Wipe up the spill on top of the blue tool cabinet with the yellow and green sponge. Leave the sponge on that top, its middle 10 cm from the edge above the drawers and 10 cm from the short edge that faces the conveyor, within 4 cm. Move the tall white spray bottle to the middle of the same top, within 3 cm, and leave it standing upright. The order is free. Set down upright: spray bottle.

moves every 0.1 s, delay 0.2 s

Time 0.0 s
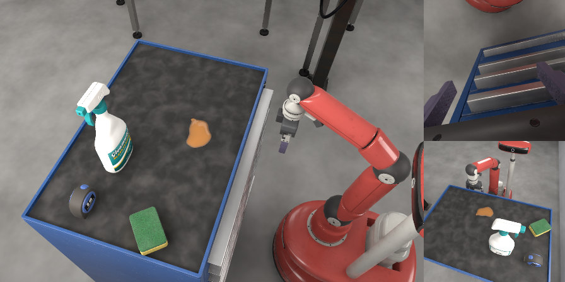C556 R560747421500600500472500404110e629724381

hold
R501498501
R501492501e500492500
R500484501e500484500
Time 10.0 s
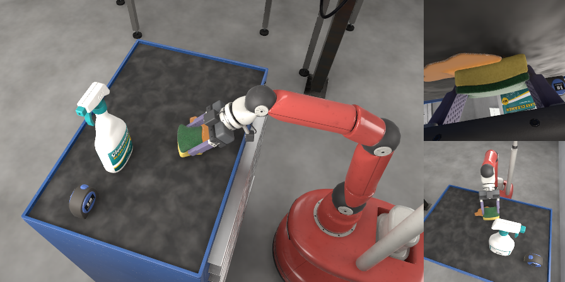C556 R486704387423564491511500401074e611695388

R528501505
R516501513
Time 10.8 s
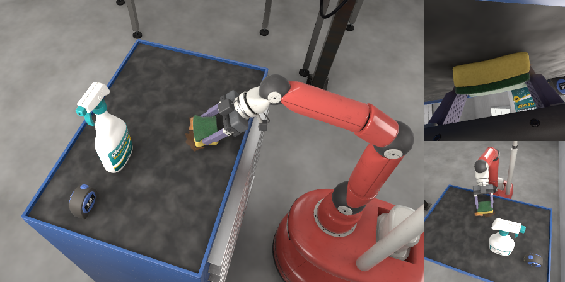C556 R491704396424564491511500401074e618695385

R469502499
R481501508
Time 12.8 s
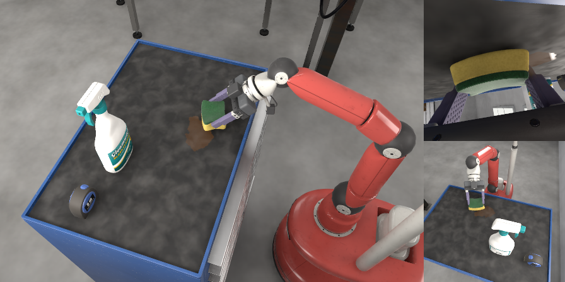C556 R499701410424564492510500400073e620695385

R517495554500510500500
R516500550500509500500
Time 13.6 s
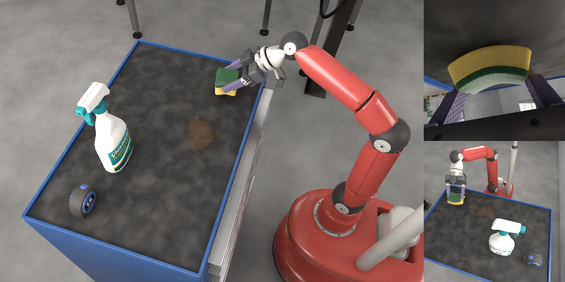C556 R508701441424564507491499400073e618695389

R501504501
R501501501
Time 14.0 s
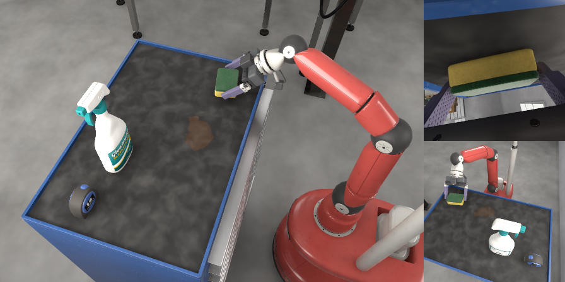C556 R508703441424565508490500400110e619695388

R501500500
hold
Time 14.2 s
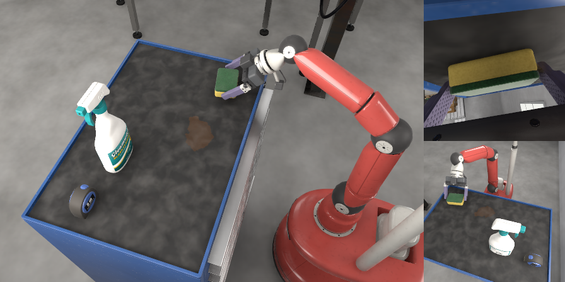C556 R508703441424564508490500400110e619695388

hold
hold
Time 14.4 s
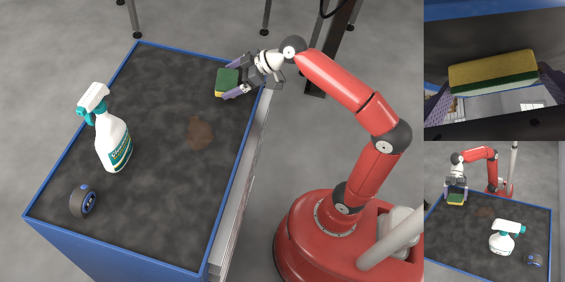C556 R508703441424565508490500400110e619695388

hold
R504490500
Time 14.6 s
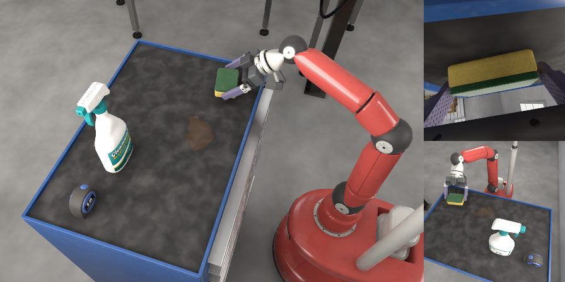C556 R508703441424565508490500400110e619695388

R506481498500500501500
R502470491500500504500
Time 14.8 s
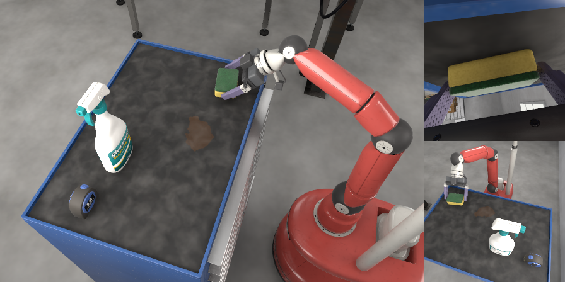C556 R508703441424565508490500400110e619695388

R494465482500499507491
R480468472500498510500
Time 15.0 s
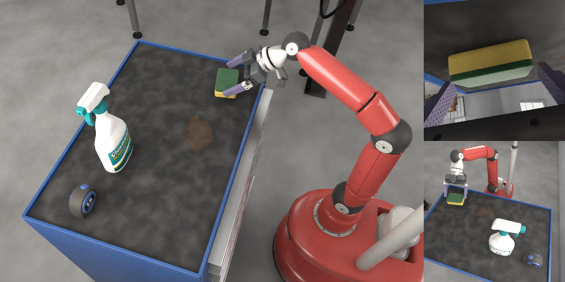C556 R509698441423564508490500400110e619695388

R469475465500497513489
R462480461500497514500
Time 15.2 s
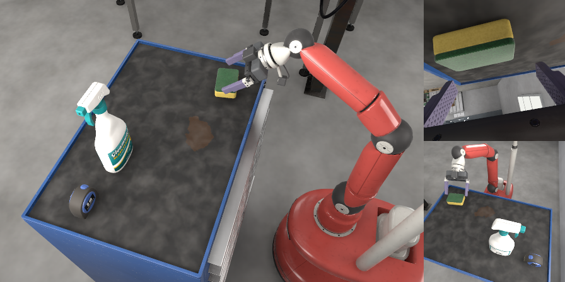C556 R507691436420559507491500400102e619695388

R462480460501497515494
R463480461501497515500
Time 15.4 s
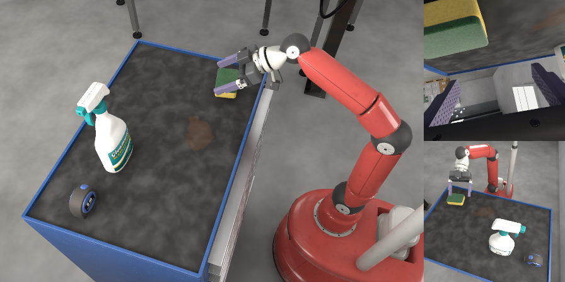C556 R500686428414552505493499400096e618695388

R463479461501497516494
R463479461500497516500
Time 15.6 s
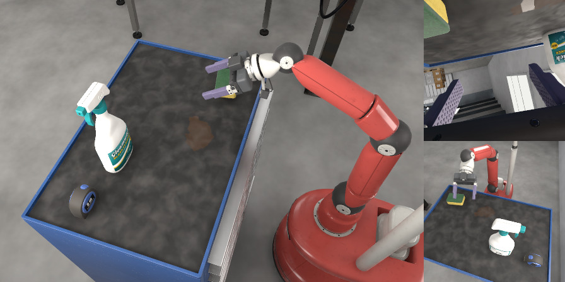C556 R492683420410543504495499400090e618695387

R464479461500497515495
R464479461500497515500
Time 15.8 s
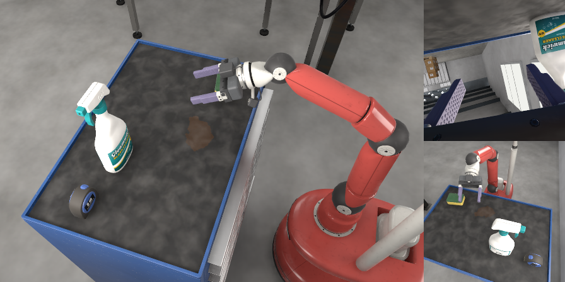C556 R484678411405532502497498400084e616695387

R464479461501497515494
R464479461501497516500
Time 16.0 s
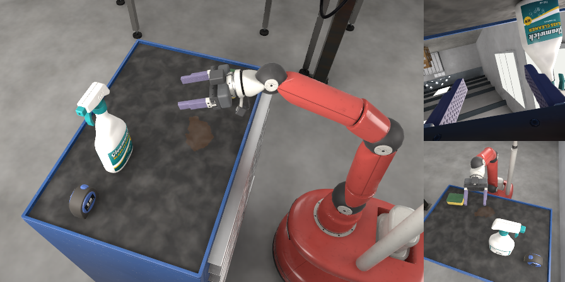C556 R476674403403523500500498400079e613695388

R465479461500497516493
R467480463500497515500
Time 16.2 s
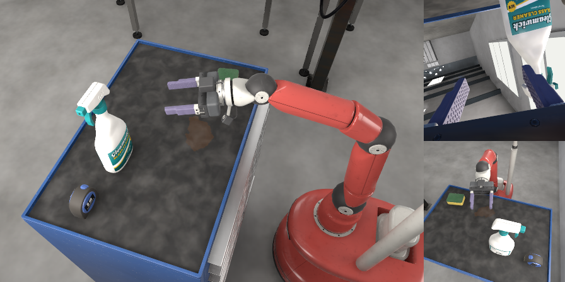C556 R469670395401512498502499400073e609695389

R470481466500497513500
R477485473500498510500
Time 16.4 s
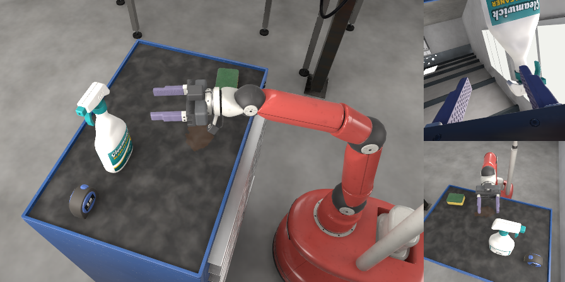C556 R461666386400502496504499400066e603696390

R484489481501499508500
R493493491
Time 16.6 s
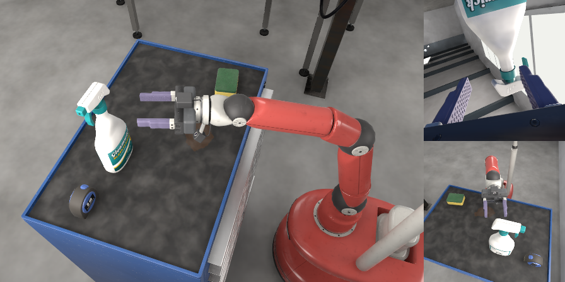C556 R455662379400493494506499400066e596698389

hold
hold
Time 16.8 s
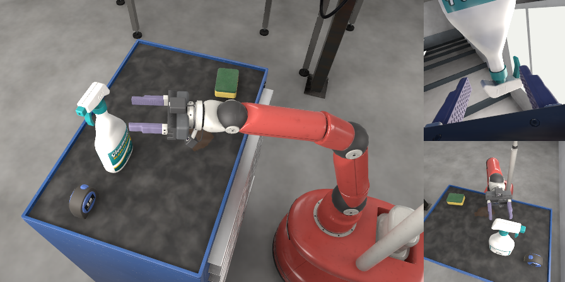C556 R452661375401488493507500400066e592699387

hold
R492499501
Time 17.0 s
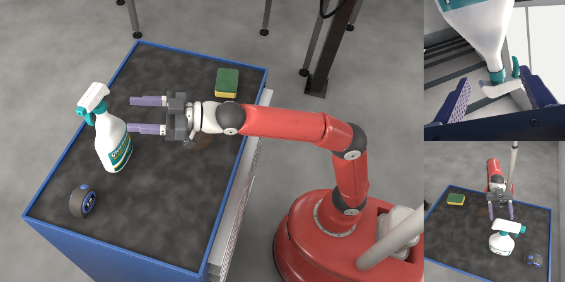C556 R452661375401488493507500400066e591699387

R483499501
R474501502
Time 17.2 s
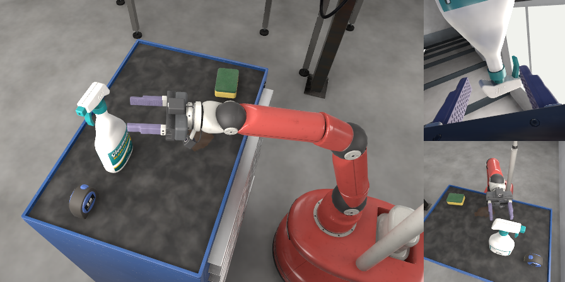C556 R452660375401488493507500400066e591699387

R472499502
R470499501
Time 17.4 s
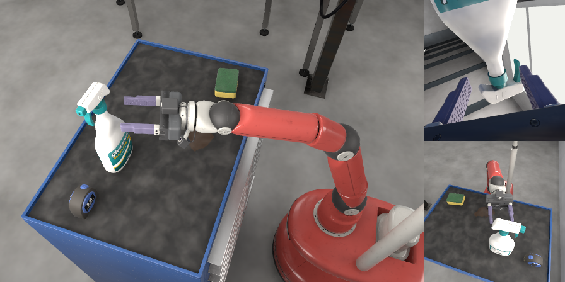C556 R447661375401488493507500400066e587701387

R472499499
R479498500
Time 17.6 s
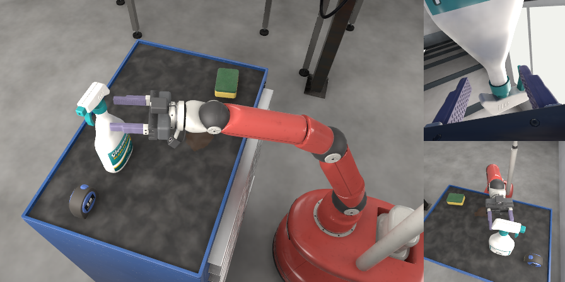C556 R441661376401488493507500400066e579704387

R486498501500500501460
R493498500499499501460
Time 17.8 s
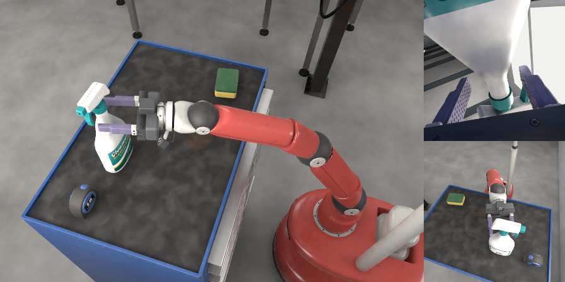C556 R434661375401489493507500400066e570709386

R497499500499499501460
R501499501500500500460
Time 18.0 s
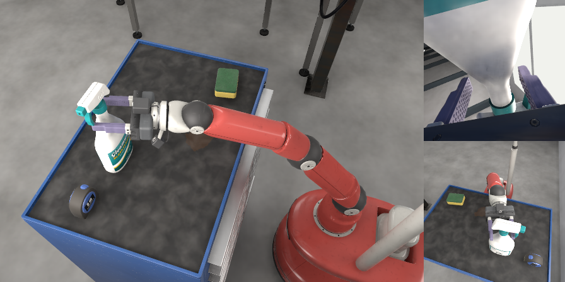C556 R432661375401488493507500400056e565713386

R501499502500501500465
hold
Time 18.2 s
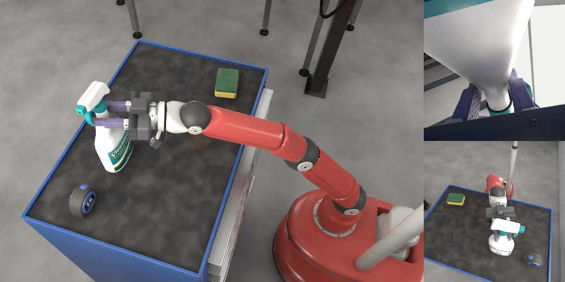C556 R431661375401488493508500400033e563715386

R502499501
hold
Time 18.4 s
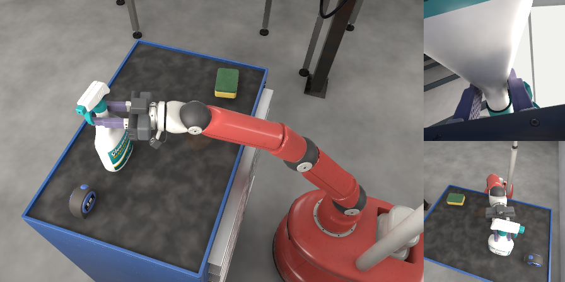C556 R431661375401488493507500400033e562715385

hold
hold
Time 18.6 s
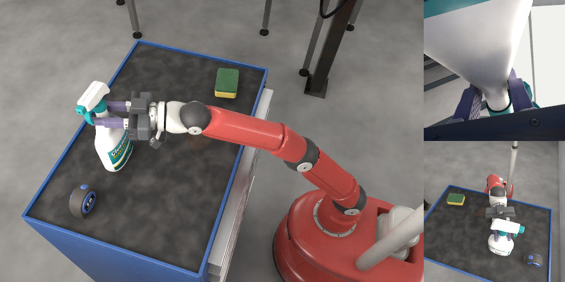C556 R431661375401488493507500400033e563715385

R505493504
R510487507
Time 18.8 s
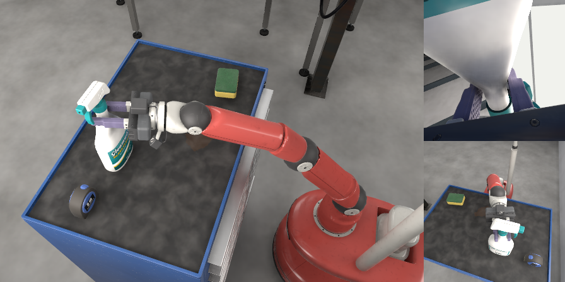C556 R431661375401488493507500400033e563715385

R519482512500502501500
R529481516500504501500
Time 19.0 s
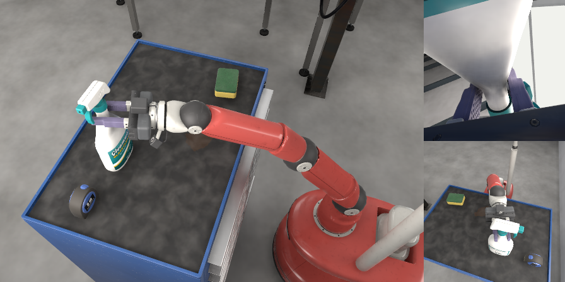C556 R431660376401489493507500400033e562715385

R535486522501507501500
R537493526500509500500
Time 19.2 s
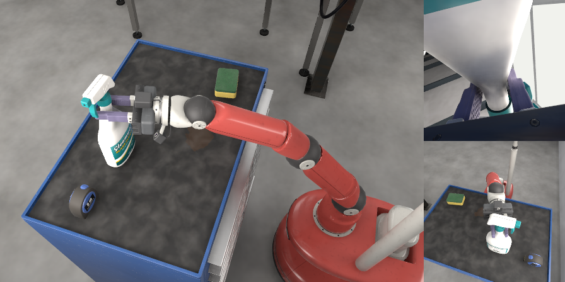C556 R435657378401488495505500400033e565713386

R537498527500509500500
R536499526500509500500
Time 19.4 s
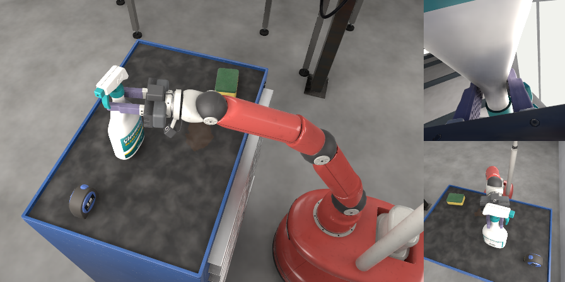C556 R442655383401488500500500400032e574707387

R529501522500507500500
R522503516500505500500
